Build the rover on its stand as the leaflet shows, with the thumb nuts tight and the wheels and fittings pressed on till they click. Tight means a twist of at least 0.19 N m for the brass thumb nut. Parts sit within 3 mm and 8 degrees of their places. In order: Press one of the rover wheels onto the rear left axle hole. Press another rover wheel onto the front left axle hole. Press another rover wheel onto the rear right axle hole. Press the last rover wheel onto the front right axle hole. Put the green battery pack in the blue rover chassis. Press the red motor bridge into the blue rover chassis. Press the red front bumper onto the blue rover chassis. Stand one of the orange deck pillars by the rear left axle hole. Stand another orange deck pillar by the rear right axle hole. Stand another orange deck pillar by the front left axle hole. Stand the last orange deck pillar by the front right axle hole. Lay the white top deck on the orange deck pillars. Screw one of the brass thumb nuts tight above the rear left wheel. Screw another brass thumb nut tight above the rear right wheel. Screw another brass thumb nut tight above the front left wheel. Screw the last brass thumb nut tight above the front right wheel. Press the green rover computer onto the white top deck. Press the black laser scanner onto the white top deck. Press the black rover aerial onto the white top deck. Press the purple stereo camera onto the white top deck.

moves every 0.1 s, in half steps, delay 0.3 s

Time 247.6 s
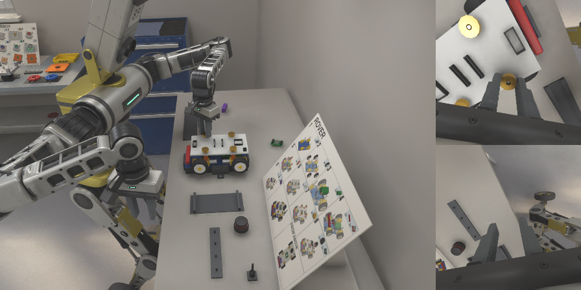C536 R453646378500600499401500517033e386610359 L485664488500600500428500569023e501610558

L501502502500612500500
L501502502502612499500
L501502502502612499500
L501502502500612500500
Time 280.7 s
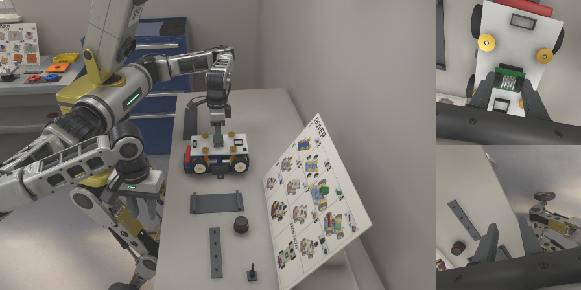C536 R453646378500600499401500517033e386610359 L497660477500600500497500600041e504615548

L500528500
L500530500
L500524500
hold
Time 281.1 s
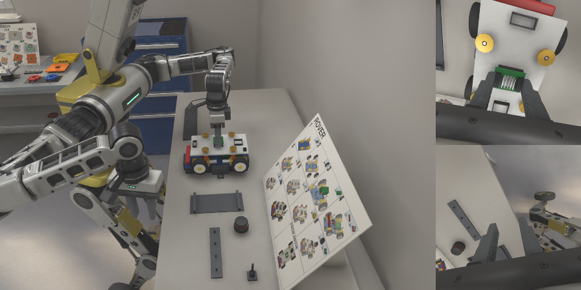C536 R453646378500600499401500517033e386610359 L497663477501600499497501600041e504616549

L500520500
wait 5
L500512500
L500506500501502502511
L500504500
hold
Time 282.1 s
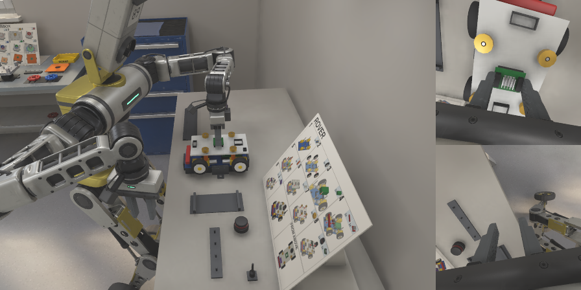C536 R453646378500600499401500517033e386610359 L497663477501600499497501600041e504617549

hold
R500504500 L500494500
R500528500 L500470500
R500558500 L502444506502500499500
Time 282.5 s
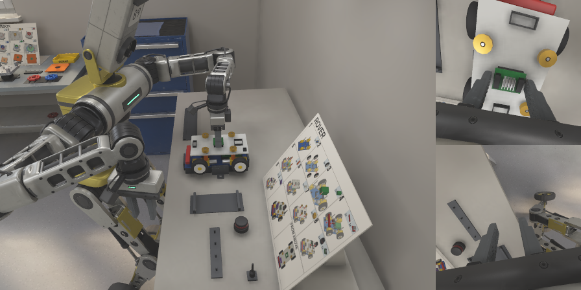C536 R453646378500600499401500517033e386610359 L497664477500600500498500600052e504617549

R500580500 L505440532
R500592500 L510452564
R498598501 L512472588
R501598502 L514488597
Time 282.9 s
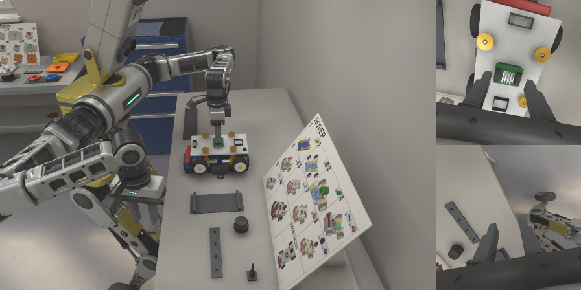C536 R453655377500600499401500517033e385613358 L497656478501600500498500600052e503612551

R512588506500498500500e516510495 L515494601
R529574510500496500500e539502494 L516494603e455508593
R556536521500490500500 L516494603501500502500e447506590
R581500530502486499500 L515494601e442506581
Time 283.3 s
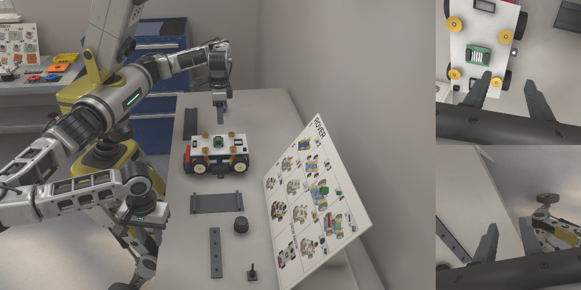C536 R453676378500600500401500516033e385617358 L500650498501600500498500600052e497613571

R592482534500486497500 L515496601e438510573
R590480535500486500500 L517494600e435510569
R590480535500484500500 L515494601
R590482535499484498523 L515494598
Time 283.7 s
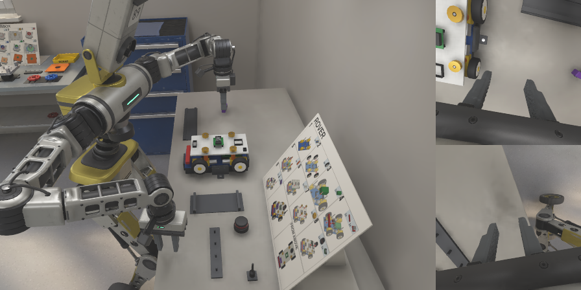C536 R467682383500600500400500508033e404612358 L503648521500600500498500600052e483615590

R590484535500484500500 L513494582501498502500
R592486534502484499500 L509496562
R592490534502486499500 L506498533
R588494532499486498500 L503500510
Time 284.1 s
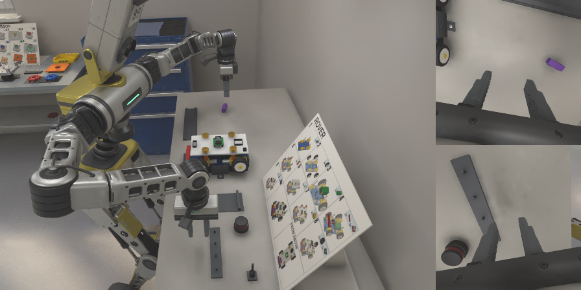C536 R487678391499600500400499496054e426607364 L506647543500600500498500600052e469617601

R574498528499488498500
R556500521502490499500
R529500510
R508500501
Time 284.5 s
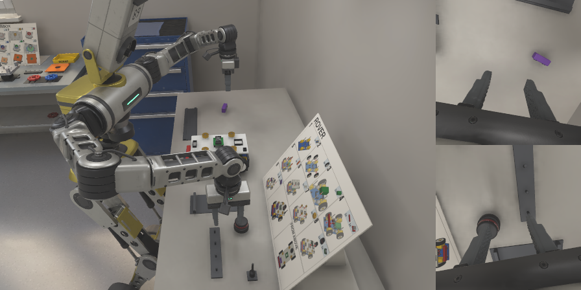C536 R507676399499600500401499485056e443608375 L508647549500600500498500600052e467618602

R500500500499500498500
hold
hold
hold
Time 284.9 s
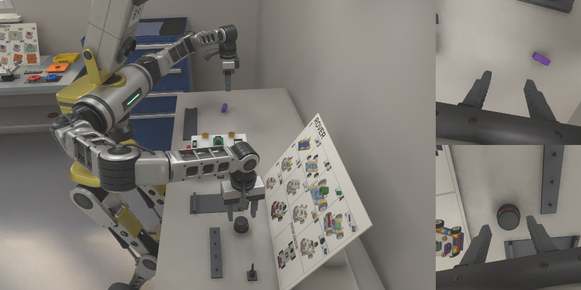C536 R513676401500600500402500482056e446608377 L507647549500600501498499600052e467618602

hold
hold
R500512500
R500524500
R500526500
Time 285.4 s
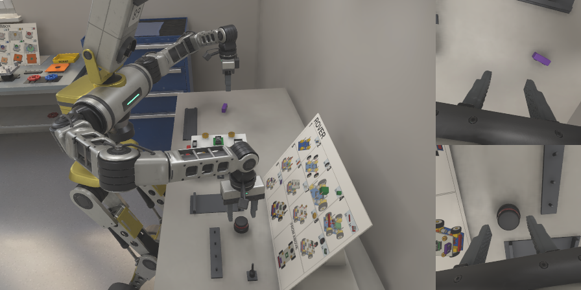C536 R513676401500600500402500482056e446608377 L507647549500600501498499600052e467618602

R500522500
R500522500
R500520500
R500512500
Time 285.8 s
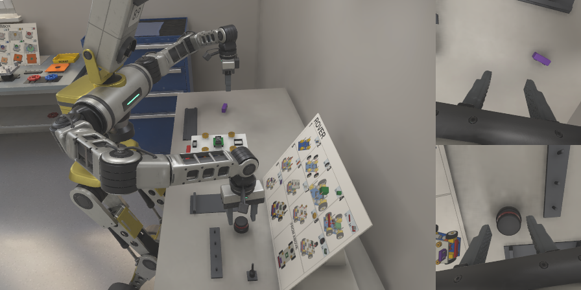C536 R513681401500600500402500482056e447611377 L508647549500600501498499600052e467618602

hold
hold
R500500500500500500460
R500500500500500500460
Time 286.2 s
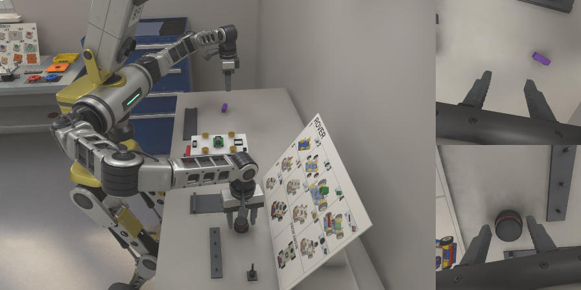C536 R513684401500600500402500482056e447612377 L507647549500600501498499600052e467618602

R500500500500500500460
R500500500500500500490
R500500500500500500490
R500500500500500500490
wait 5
R500470500
R499440506
R500430528500502500500e500460510
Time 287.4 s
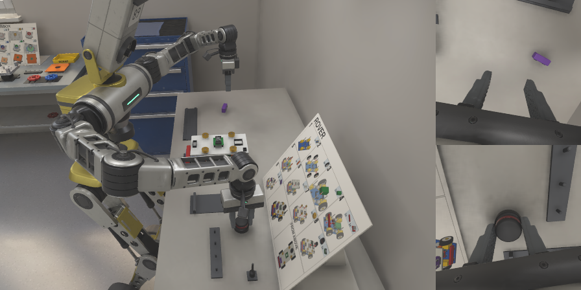C536 R513684401500600500402500482039e447612377 L507647549500600501498499600052e467618602

R501436556500504500500
R503448580500504500500
R503460593500506500500
R503468596500506500500
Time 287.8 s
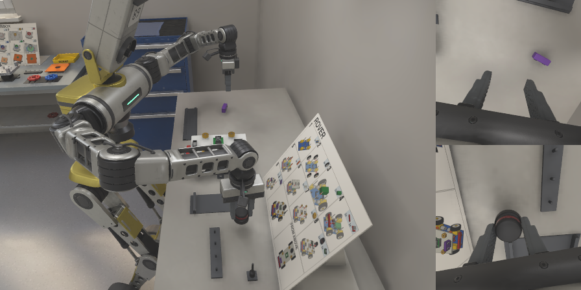C536 R513674404500600500402500482039e446607378 L507647549500600501498499600052e467618602

R504468597500506500500
R503468598501506502500
R503468596501506502500
R503470596502506499500
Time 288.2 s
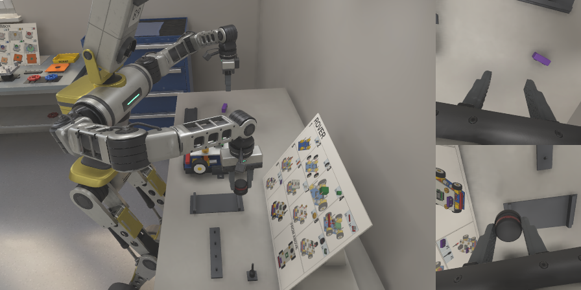C536 R513663426500600500401500487039e454600389 L508647549500600501498499600052e467618602

R503472598502508499500
R503476598500508500500
R503482598500506500500
R504488600502506499500
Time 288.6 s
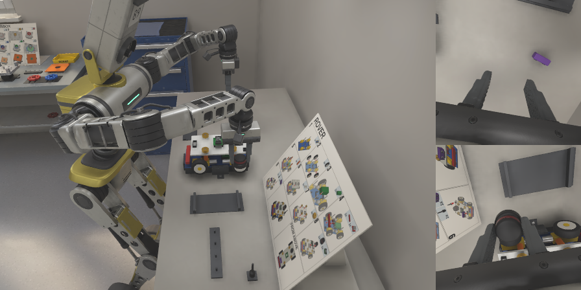C536 R514657447500600500400500492039e460596402 L508647549500600501498499600052e467618602

R503498593500506500500
R501516568500504500500
R502528540
R501520514
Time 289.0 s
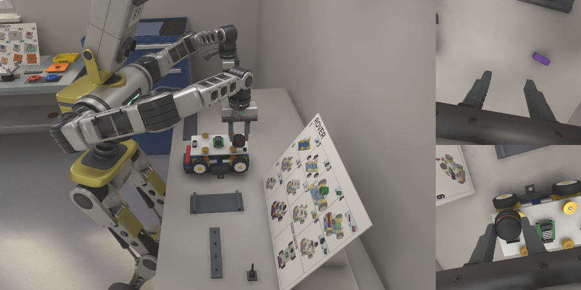C536 R514653470500600500400500498039e466595419 L507647549500600501498499600052e467618602

hold
hold
R500500500
hold
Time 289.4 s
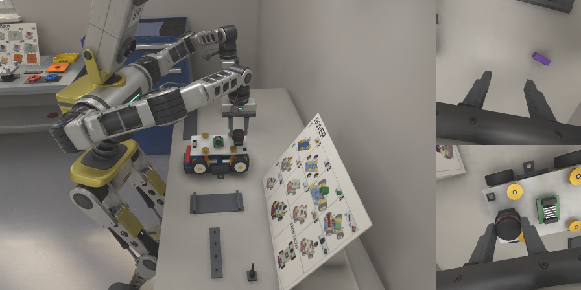C536 R514657477500600500400500499039e467597423 L508647549500600501498499600052e467618602

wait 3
R500504500500502500500
R500510500
R500516500
R501520502
R500528500 L500500500
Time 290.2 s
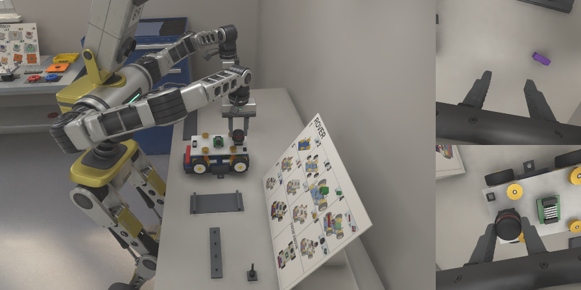C536 R514658477500600500400500500039e467598423 L507647549500600501498499600052e467618602

R500530497
hold
R500528497
R500526497
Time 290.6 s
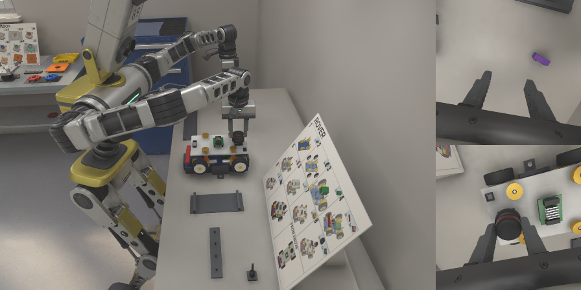C536 R514659478501600501400501499039e467598423 L507647549500600501498499600052e467618602

R500524497498502501500
R500522497
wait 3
R500518497500496503500
R500514497498486501500
R500512497498478501500
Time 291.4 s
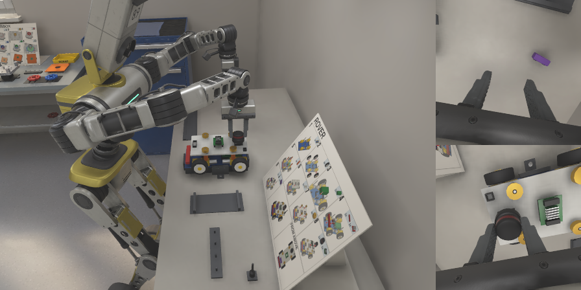C536 R514659478501600501400501499039e467598423 L507647549500600501498499600052e467618602

R499508496498476501500
R500506497498474501500
R500506497498472501500
R500500500500506500500
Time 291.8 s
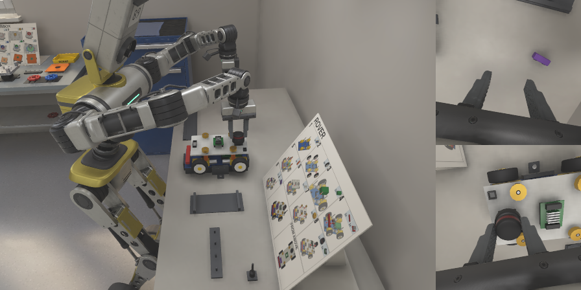C536 R515660478501600501401501485039e467599423 L507647549500600501498499600052e467618602

R500500500
hold
hold
hold
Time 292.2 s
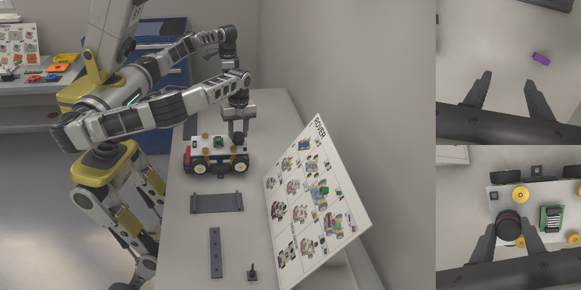C536 R515660477501600500401501483039e467599423 L507647549500600501498499600052e467618602

R500502500
R500508500
R500514500
R501520502
R501522502500502500500
R501524502
R500524503
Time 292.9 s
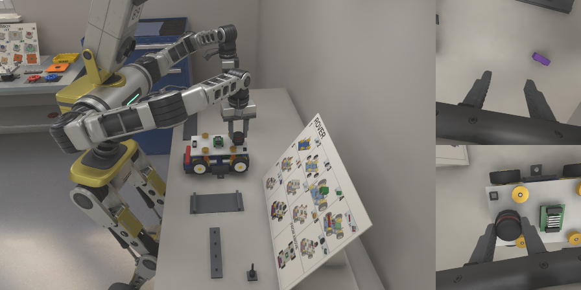C536 R515660477501600500402501483039e468599423 L507647549500600501498499600052e467618602

R500526503
hold
hold
R501504502
R501508502500500500511
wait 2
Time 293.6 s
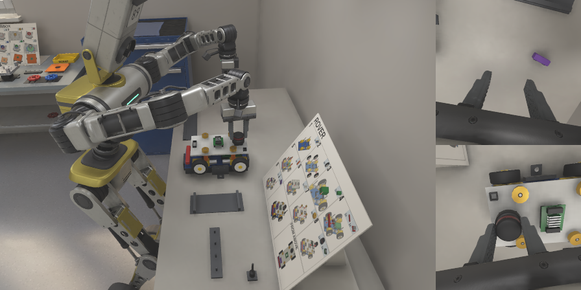C536 R515660477501600500401501484039e467599423 L507647549500600501498499600052e467618602

hold
R500496500
R500472500500500503500
R499446496
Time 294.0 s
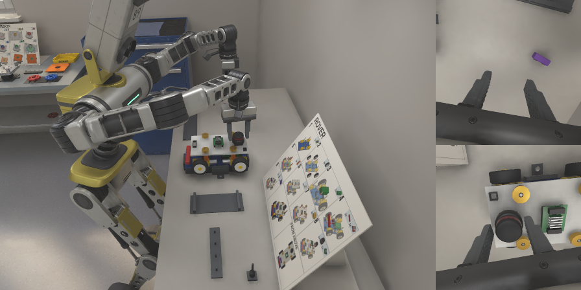C536 R515661478501600500401501483050e468600423 L507647549500600501498499600052e467618602

R499448467500502500500
R501466435500504500500
R501492412501504502500
R502512403500504500480
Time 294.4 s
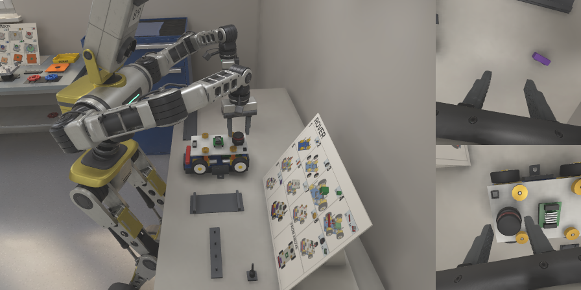C536 R515654477500600500401500484050e466596421 L507647549500600501498499600052e467618602

R502522401498504501500
R500522402498504501500
R500522402500506500500
R502522401500506500500
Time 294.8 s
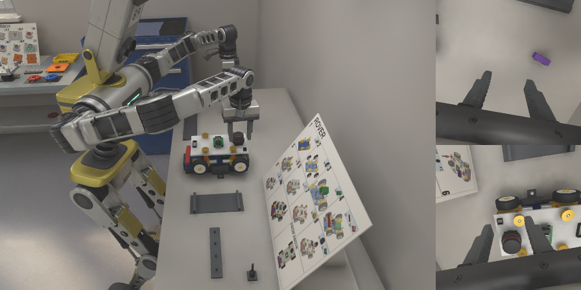C536 R515653457500600500401500487030e462596405 L507647549500600501498499600052e467618602

R502522401500504500500
R503520402500504500500
R502520403498506501500
R500522402
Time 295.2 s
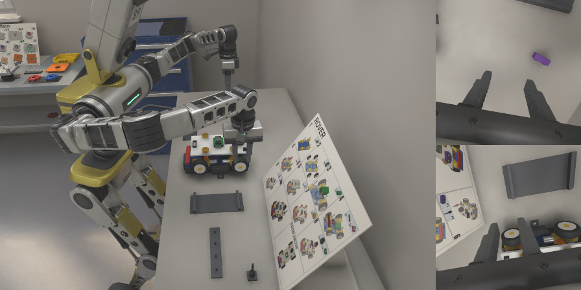C536 R515658434500600501400500491030e456599391 L507647549500600501498499600052e467618602

R502522401500504500500
R502520401500506500500
R502520401500506500500
R503520402500504500500
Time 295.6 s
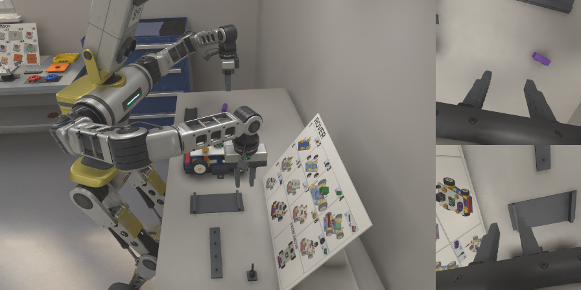C536 R516662413499600500400499494030e450603382 L507647549500600501498499600052e467618602

R503520402499504498500
R500522402497506500500
R500520402
R501520406500504500500
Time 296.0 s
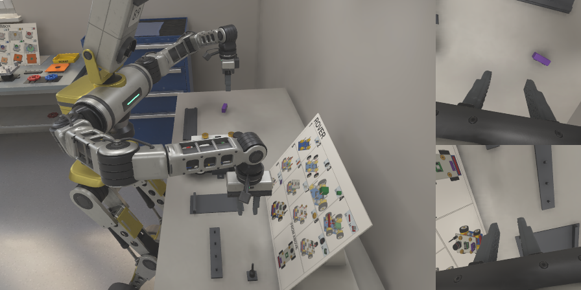C536 R517667390499600501400499498030e446607377 L507647549500600501498499600052e467618602

R501516419500504500500
R502514439499504498500
R502506468499502498500
hold
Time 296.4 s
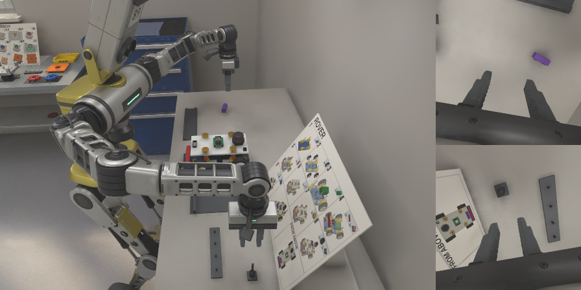C536 R517671369499600501400499502030e446612376 L507647549500600501498499600052e467618602

hold
hold
hold
hold
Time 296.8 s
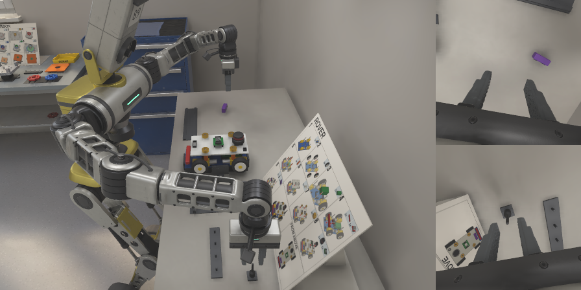C536 R517673363500600500400500503030e446613376 L507647549500600501498499600052e467618602

hold
R503510500
R503520500
R503522500
R500522500
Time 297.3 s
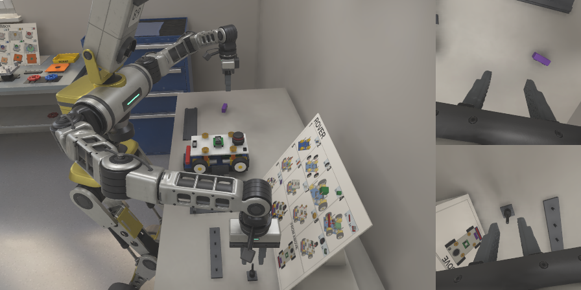C536 R517673363500600500400500503030e447613377 L507647549500600501498499600052e467618602

R498522501
R500522500
R500522500
R500522500
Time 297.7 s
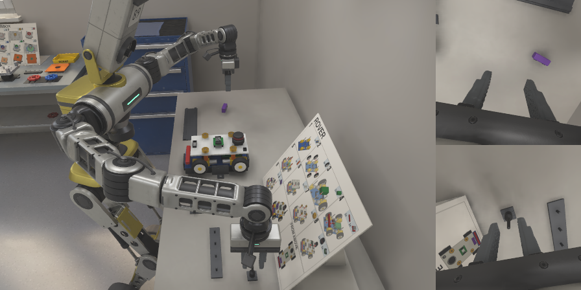C536 R517678363500600500400500503030e447615377 L507647549500600501498499600052e467618602

R500520500
R500520500
R500522500
R500520500
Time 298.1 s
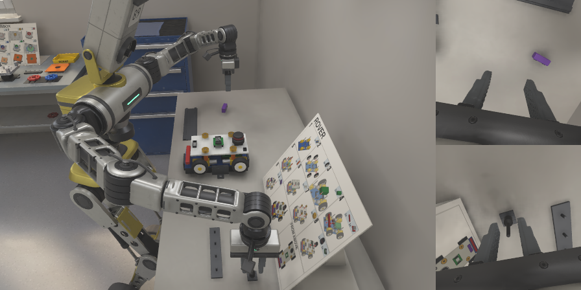C536 R517683363500600500400500503030e447618377 L507647549500600501498499600052e467618602

R500512500
hold
hold
R500500500500500500471
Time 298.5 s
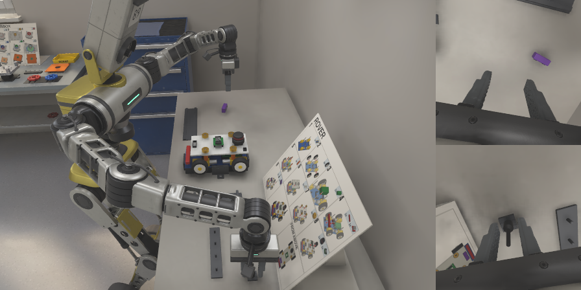C536 R517687363500600500400500503030e448620377 L507647549500600501498499600052e467618602

hold
hold
hold
hold
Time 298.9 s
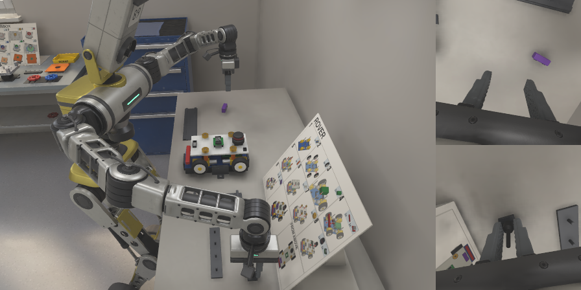C536 R517687363500600500400500503014e448620377 L507647549500600501498499600052e467618602

hold
R500468500
R501438504e493464498
R501432533e493454498
R501444568
R502460591
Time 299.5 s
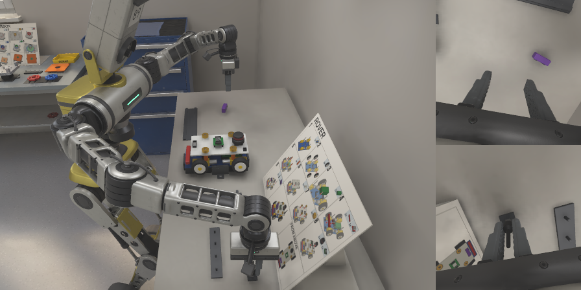C536 R517680363500600500400500503014e447616377 L507647549500600501498499600052e467618602

R502472601
R502478604
R505478604500502500500
R505478604
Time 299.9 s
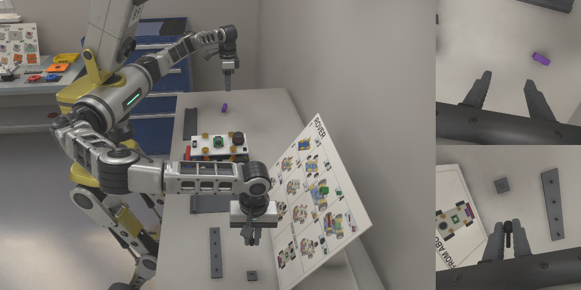C536 R518671382500600500400500503014e446608377 L507647549500600501498499600052e467618602

R503478606
R502480604
R502478604
R502478604
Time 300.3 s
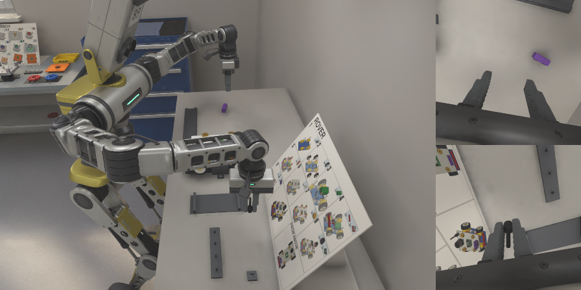C536 R518666405500600499400500504014e450604382 L507647549500600501498499600052e467618602

R502480604
R503480606
R505478604
R503478603502502499500e527480565
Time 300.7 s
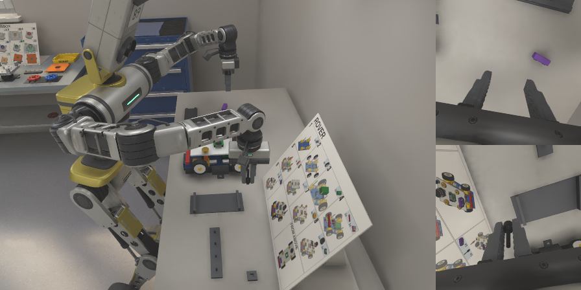C536 R519661429500600499400500504014e457601392 L507647549500600501498499600052e467618602

R503480603
R504486600
R502496591500500500500
R501518561
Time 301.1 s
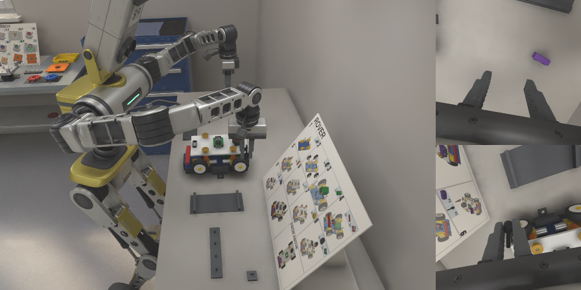C536 R519656452500600500400500505014e463597407 L507647549500600501498499600052e467618602

R501536530
R502528509
hold
hold
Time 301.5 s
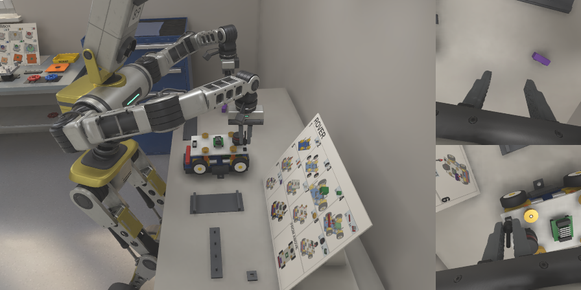C536 R520659466500600500400500505014e467599417 L507647549500600501498499600052e467618602

hold
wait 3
R500504503
R501510504501498502500
R501518504
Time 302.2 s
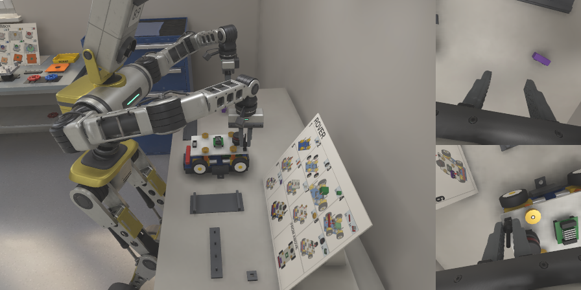C536 R520661466500600500400500505014e467600417 L507647549500600501498499600052e467618602

R500524503
R500528500
R500530500
R500526500
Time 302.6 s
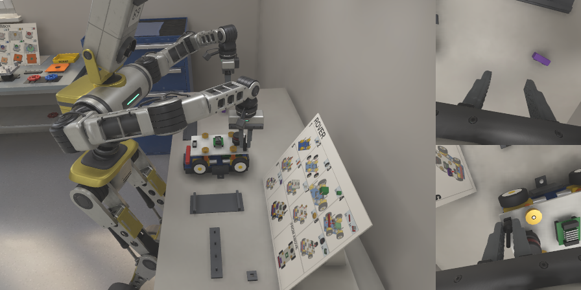C536 R520663467500600500400500504014e467601418 L507647549500600501498499600052e467618602

hold
R500520500
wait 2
R500522500
hold
